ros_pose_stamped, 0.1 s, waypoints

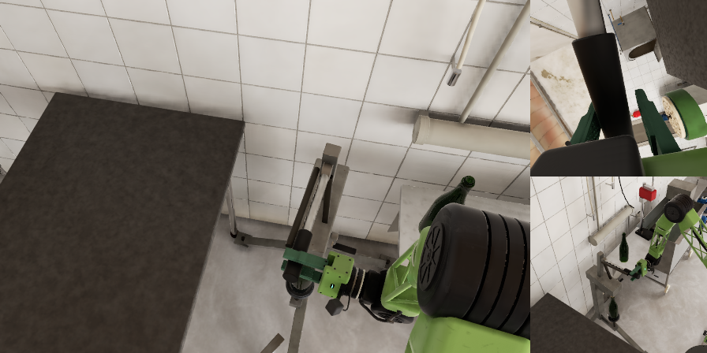R 730 155 449, 17 99 1, -13 3 -99, 45. Base. Camera 383 136 1342, 52 9 -85, 17 -99 0
pose: {position: {x: 0.7295, y: 0.1549, z: 0.4493}, orientation: {x: -0.697, y: 0.106, z: -0.013, w: 0.710}}
gripper: {position: 0.0448}
base: {forward: 0.0000, left: 0.0000, turn_left: 0.000}

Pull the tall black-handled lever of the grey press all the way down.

pose: {position: {x: 0.7301, y: 0.1563, z: 0.4373}, orientation: {x: -0.701, y: 0.103, z: -0.015, w: 0.706}}
gripper: {position: 0.0003}
base: {forward: 0.0000, left: 0.0008, turn_left: 0.000}
